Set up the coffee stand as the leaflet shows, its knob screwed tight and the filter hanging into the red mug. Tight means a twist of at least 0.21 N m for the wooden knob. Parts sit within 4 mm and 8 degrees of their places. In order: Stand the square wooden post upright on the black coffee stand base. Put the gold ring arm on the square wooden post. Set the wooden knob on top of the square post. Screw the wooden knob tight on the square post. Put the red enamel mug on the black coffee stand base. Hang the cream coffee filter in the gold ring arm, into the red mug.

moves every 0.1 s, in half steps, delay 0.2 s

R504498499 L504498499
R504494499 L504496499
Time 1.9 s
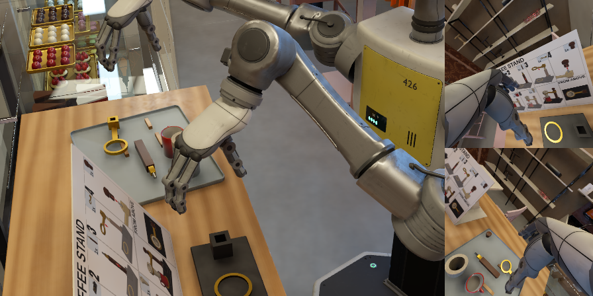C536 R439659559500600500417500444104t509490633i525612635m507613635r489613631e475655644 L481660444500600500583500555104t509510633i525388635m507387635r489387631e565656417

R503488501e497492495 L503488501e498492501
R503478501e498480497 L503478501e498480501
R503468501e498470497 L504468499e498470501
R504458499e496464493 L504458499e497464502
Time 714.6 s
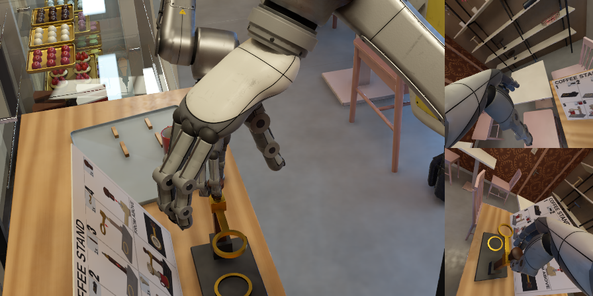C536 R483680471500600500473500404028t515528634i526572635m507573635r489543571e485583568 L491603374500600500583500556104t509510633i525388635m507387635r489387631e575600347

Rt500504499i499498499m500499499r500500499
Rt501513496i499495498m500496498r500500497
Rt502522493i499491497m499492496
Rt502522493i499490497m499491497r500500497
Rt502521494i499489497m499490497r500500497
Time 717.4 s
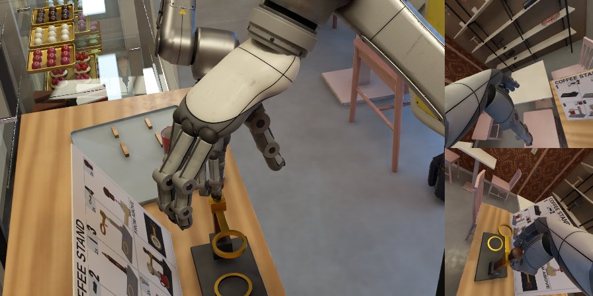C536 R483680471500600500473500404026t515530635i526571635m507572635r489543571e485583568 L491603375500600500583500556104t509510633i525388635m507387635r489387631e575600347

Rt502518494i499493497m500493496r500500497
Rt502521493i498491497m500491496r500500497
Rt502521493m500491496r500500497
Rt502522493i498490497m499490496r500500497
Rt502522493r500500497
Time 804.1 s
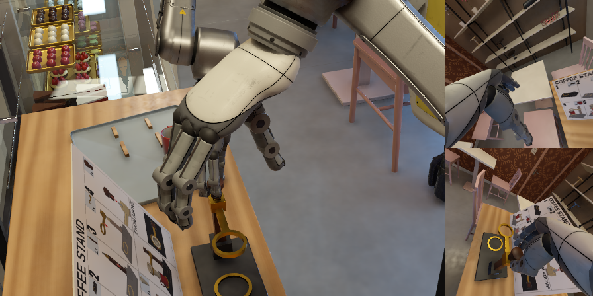C536 R483680471500600500473500404035t514525634i526576635m506576635r489544568e485583568 L491603374500600500583500556104t509510633i525388635m507387635r489387631e575600347

hold
Rr500500501
hold
Rt501504500i500497500m500497500
Rt501505500i500495500m500496500
hold
Rt501504500i500495500m500496500
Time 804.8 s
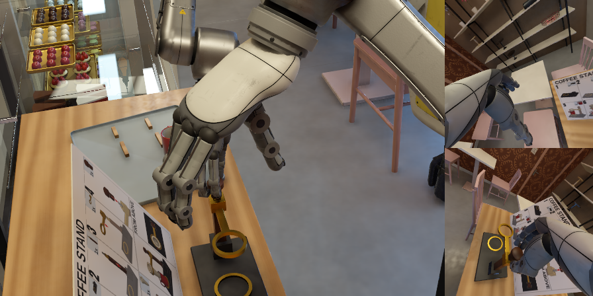C536 R483680471500600500473500404033t515526634i525575635m506575635r489544571e485583568 L491603374500600500583500556104t509510633i525388635m507387635r489387631e575600347

Rm501496500
Rt500501500i500499500m501500500
Rt501509498i499497499m500498499r500500498
Rt501518495i499493498m499494497r500500497
Rt502523492i499490496m499490496r500500497
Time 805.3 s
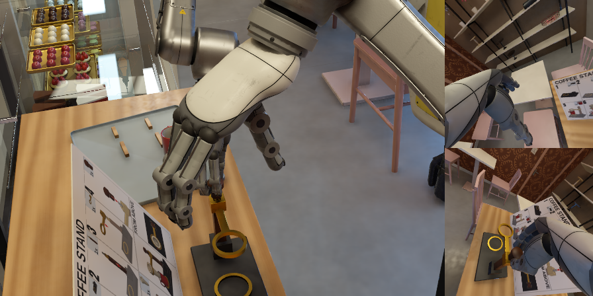C536 R483680471500600500473500404025t515530634i525570635m507571635r489544571e485583568 L491603375500600500583500556104t509510633i525388635m507387635r489387631e575600347

Rt501518494i499492497m500492497r500500497
Rt501515496i499492498m500493498r500500497
Rt501514496r500500497
Rt501515496r500500497
Rt501515496r500501497
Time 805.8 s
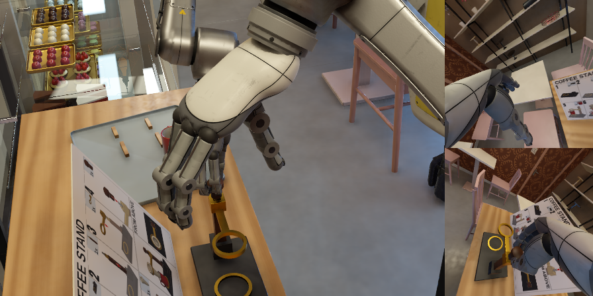C536 R483680471500600500473500404022t516532633i526570635m507570634r489544567e485583568 L491603375500600500583500556104t509510633i525388635m507387635r489387631e575600347

Rt501514496i499493498m500494498r500501497
Rt500507498i499497499m500497499r500500499
Rt500501500i500501500m500500501r500499502
Rt500499500m500501500
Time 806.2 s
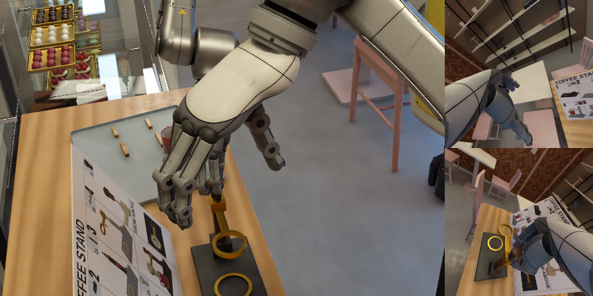C536 R483680471500600500473500404024t515531634i525570635m506570635r489544563e485583568 L491603374500600500583500556104t509510633i525388635m507387635r489387631e575600347

Ri500501500
Ri500501500m500501500
Rt500499500m500502500
Rt499496500i500504500m500505500
hold
Ri500504500m500502500r500500501
Rm500501500r500500503
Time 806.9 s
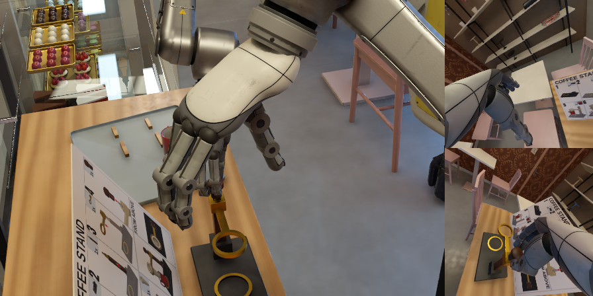C536 R483680471500600500473500404032t515526634i526574635m506575635r489544565e485583568 L491603374500600500583500556104t509510633i525388635m507387635r489387631e575600347

Ri500502500r500500505
hold
Rr500500503
Rr500500502
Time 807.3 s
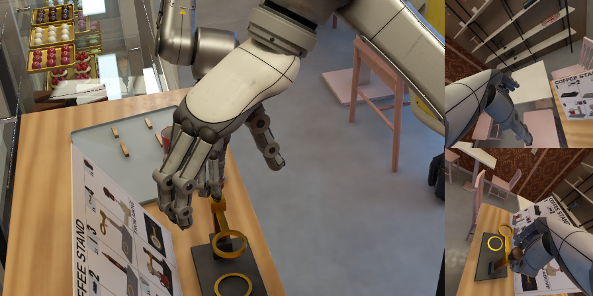C536 R483680471500600500473500404035t514525634i526576635m507576635r489544569e485583568 L491603374500600500583500556104t509510633i525388635m507387635r489387631e575600347

Rt501503500i500497500m500497500
Rt501505500i500496500m500496500
Ri500496500m500496500
Rt501504500i500496500m500496500
Rt500499500i500496500m500496500
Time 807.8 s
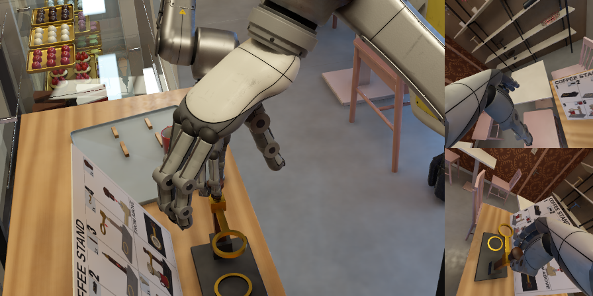C536 R483680471500600500473500404028t515529634i526573635m506573635r489544571e485583568 L491603375500600500583500556104t509510633i525388635m507387635r489387631e575600347

Rt500505499i500498500m500498500
Rt501514496i499496498m500495498r500500497
Rt501514497m500497498
Rt501513497i499496499m500496498r500500497
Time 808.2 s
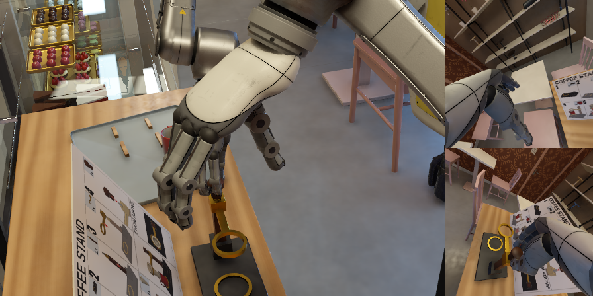C536 R483680471500600500473500404025t515530634i526570635m506571635r489544571e485583568 L491603375500600500583500556104t509510633i525388635m507387635r489387631e575600347

Rt501514496i499495499m500495498r500500497
Rt501513496m500494498r500500497
Rt501515496i499492498m500492497r500500497
Rt501515496r500501497
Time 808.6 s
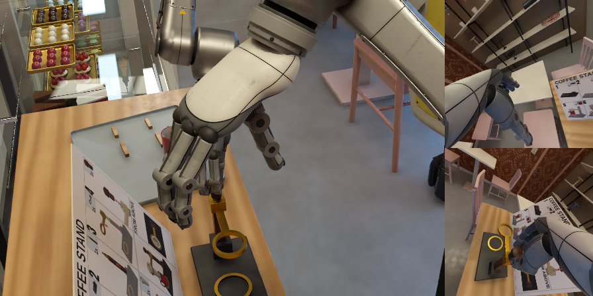C536 R483680471500600500473500404023t516532634i525570635m507571635r489544566e485583568 L491603375500600500583500556104t509510633i525388635m507387635r489387631e575600347

Rt500507498i500496499m500496499r500500499
Rt500501500i500501500m500501500r500500502
Rt500499500
Ri500502500m500502500
hold
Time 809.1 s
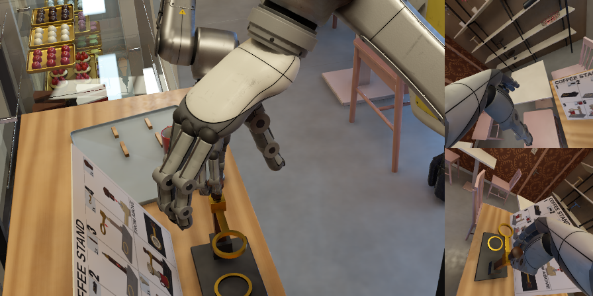C536 R483680471500600500473500404024t515530634i526570635m507571635r489544565e485583568 L491603374500600500583500556104t509510633i525388635m507387635r489387631e575600347

Rt500500499i500502500m500502500
Rt500497499i500503500m500503500
hold
hold
Rt500498501i500501500m500501500r500500502
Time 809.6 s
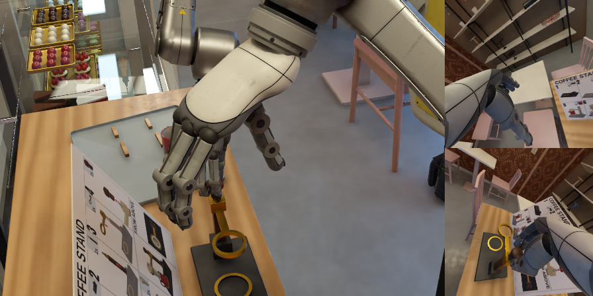C536 R483680471500600500473500404031t515527633i526574635m507575635r489544566e485583568 L491603374500600500583500556104t509510633i525388635m507387635r489387631e575600347

Ri500502500m500501500r500500503
Rr500500504
hold
hold
Rt500503500i500498500m500497500r500500501
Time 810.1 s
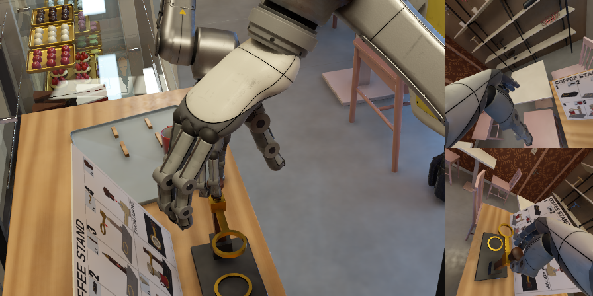C536 R483680471500600500473500404035t514525634i526576635m507576635r489544571e485583568 L491603374500600500583500556104t509510633i525388635m507387635r489387631e575600347

Rt501505500i500497500m500496500
hold
Rt501504500i500497500m500496500
Rt500499500i500497500m500496500
hold
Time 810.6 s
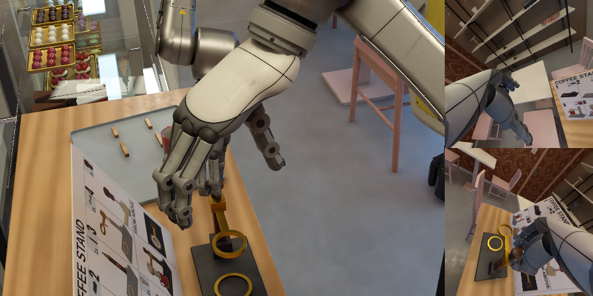C536 R483680471500600500473500404027t515529634i526573635m507572635r489544571e485583568 L491603375500600500583500556104t509510633i525388635m507387635r489387631e575600347

Ri500497500m500501500
Rt501508499i500499500m500498499r500500499
Rt501512497i499498499m500496498r500500497
Rt501512497
Rt501512497i499496499m500494498r500500497
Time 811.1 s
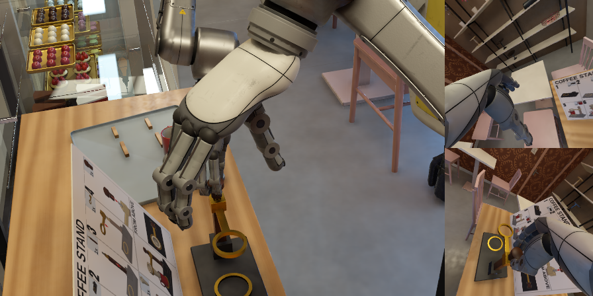C536 R483680471500600500473500404025t515530634i526570635m507571635r489544571e485583568 L491603374500600500583500556104t509510633i525388635m507387635r489387631e575600347

Rt500505499i500498500m500497499r500500499
Rt500499500i501500500m500500501r500500502
Rt500499500i500501500m500501500
Rt500499500m500501500
Rt500499500i500502500m500502499
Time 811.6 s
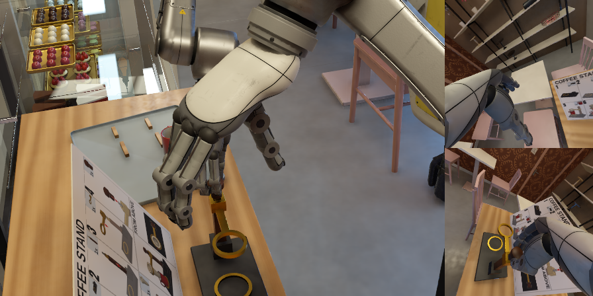C536 R483680471500600500473500404026t515529634i525571635m507571635r489544570e485583568 L491603374500600500583500556104t509510633i525388635m507387635r489387631e575600347

Rt500499500i500502500m500502500
Rt499497500i500503500m500503500
hold
Rm500503500
Ri500502500r500500501
Rt500499500
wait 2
